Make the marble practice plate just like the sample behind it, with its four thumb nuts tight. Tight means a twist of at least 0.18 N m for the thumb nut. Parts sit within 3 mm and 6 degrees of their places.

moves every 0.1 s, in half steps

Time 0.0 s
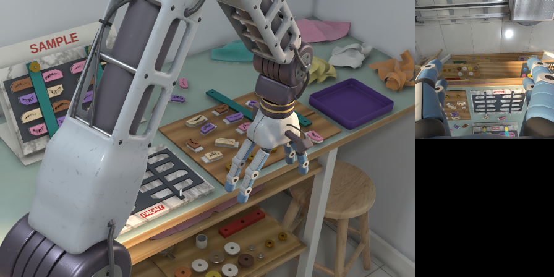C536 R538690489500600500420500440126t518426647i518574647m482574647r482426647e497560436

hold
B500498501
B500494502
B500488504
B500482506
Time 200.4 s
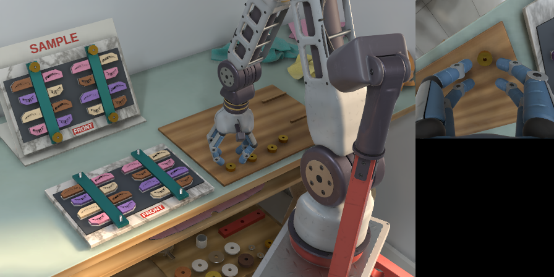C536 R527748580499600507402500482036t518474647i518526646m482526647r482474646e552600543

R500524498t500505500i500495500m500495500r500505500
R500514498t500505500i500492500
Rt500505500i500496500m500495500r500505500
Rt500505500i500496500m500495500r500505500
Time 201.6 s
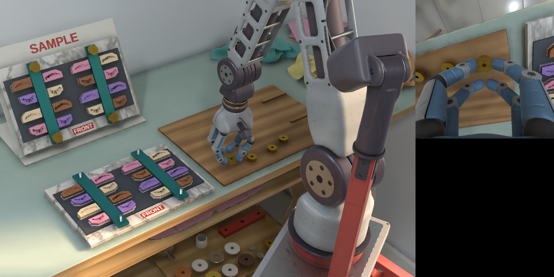C536 R525743578497600506411500454020t518482646i518518646m482508644r482491644e554598538

R433452429500412500500
R413470413500410500500
R406480406500412500500
R404490406498412500500
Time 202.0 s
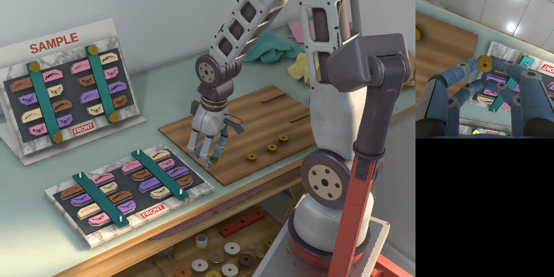C536 R511736564494600504448501415019t518483646i518518646m482508643r482492644e554595526

R406496406498412500500
R404502406498410500500
R402506402498410500500
R400506400498412500500
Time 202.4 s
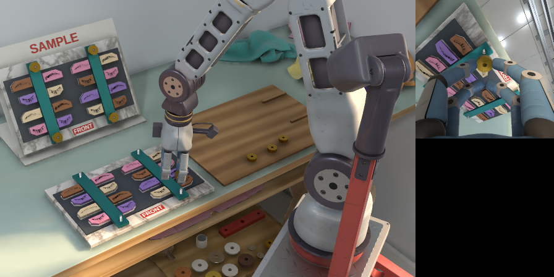C536 R490735543494600500515501401019t518483646i518518646m482508643r482492644e545597521

R402506398498412500500
R404508400498412502500
R410514403496410502500
R421520417498420500500
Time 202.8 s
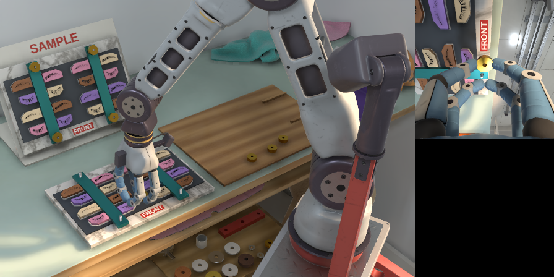C536 R471737523495600496570500429019t518483646i518518646m482508643r482492644e532601515

R436524436498438500500
R456520460498460502500
R479510483498482502500
hold
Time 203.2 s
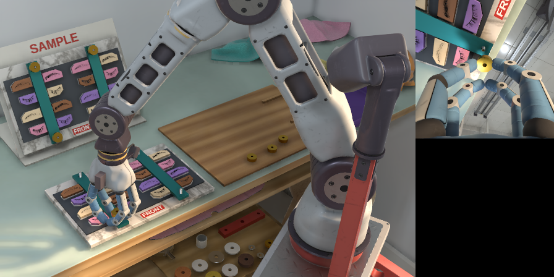C536 R461740514497600494589500454019t518483646i518518646m482508643r482492644e523605512

R500500500
hold
R500500502
R504504510
R509508520
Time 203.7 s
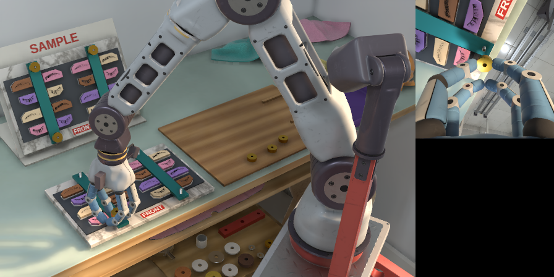C536 R461741514497600494589500454019t518483646i518518646m482508643r482492644e523605512

R511508520
R507508514
R502506506
R500508502
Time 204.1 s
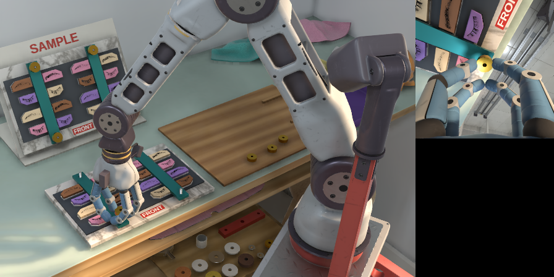C536 R463742517497600494589500454019t518483646i518518646m482508643r482492644e523606514

R500506500
R500508500
R500506502
R500506502
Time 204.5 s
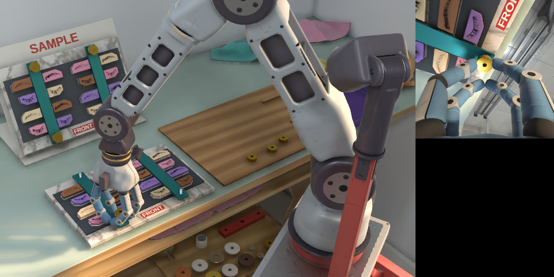C536 R463744517497600494589500454019t518483646i518518646m482508643r482492644e522606514

hold
hold
hold
R498502498t500509496i500485494m500497498r500503498
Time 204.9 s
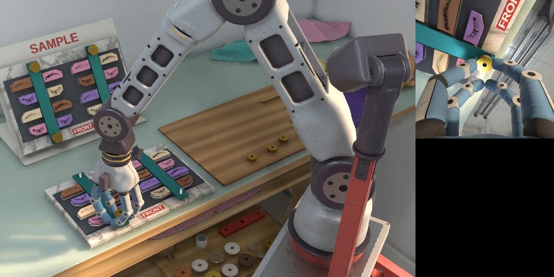C536 R463744517497600494589500454019t518483646i518518646m482508643r482492644e522606514

R498504498t500510496i500484494m500496498r500504498
R500506498t500511496i500483494m500495498r500506498
R500506500500504500500
R496506504500528500500
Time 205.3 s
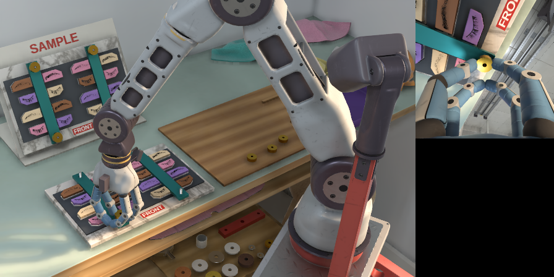C536 R463745517497600494588500453019t518483646i518518646m482506642r482494643e521607514

R492506506500560500500
R490502510500590500500
R490502512500610500500
R491502516500616500500
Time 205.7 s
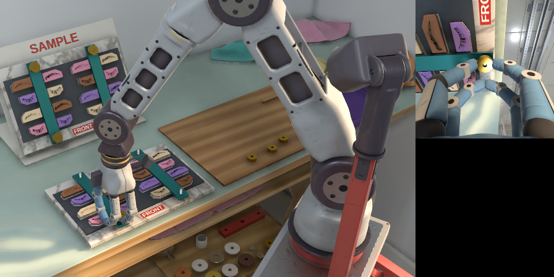C536 R461746519494600496550500413019t518483646i518518646m482506642r482494643e520607514

R493502518500616500500
R497502518500616500500
R501502516502616500500
R505500516502616500500
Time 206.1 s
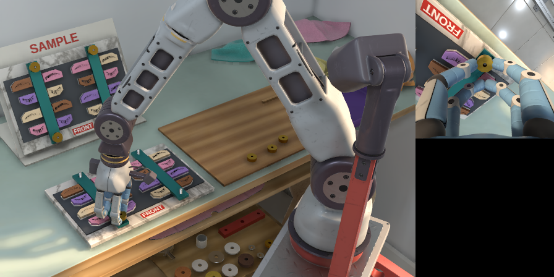C536 R460746523494600502472500404019t518483646i518518646m482506642r482494643e520607514

R509502514500616500500
R511502514500616500500
R512502512500618500500
R514502507502622500500
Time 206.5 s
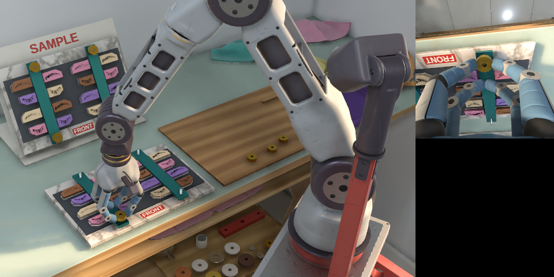C536 R463746525497600506411500454019t518482647i518517646m482506642r482494643e520607514

R518502503502624500500
R518502499500626500500
R518500495500628500500
R516502493500628500500
